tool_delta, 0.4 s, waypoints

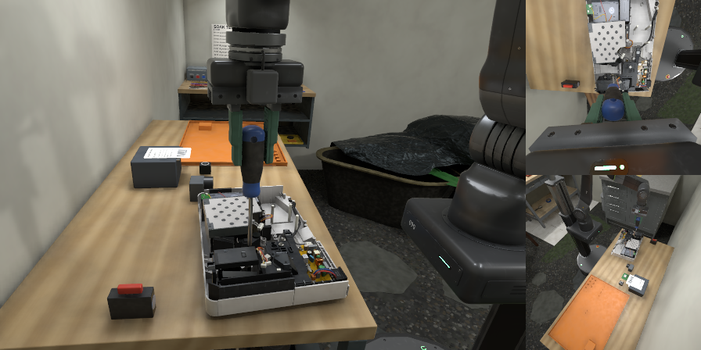R -7 152 403, 1 100 0, 96 -1 27, 32. Camera 379, 2 41 91, 100 -5 0

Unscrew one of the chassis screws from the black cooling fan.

R500500503499500396468
